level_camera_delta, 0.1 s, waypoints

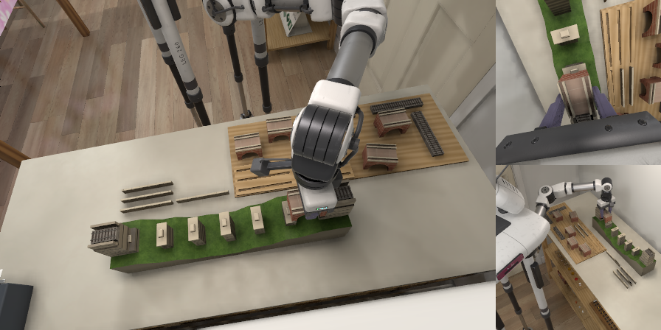R 57 519 197, -1 100 -1, -14 1 99, 50. Base. Camera 670, -10 87 48, 99 12 0

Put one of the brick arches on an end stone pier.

R501507500500501498495 B500500500
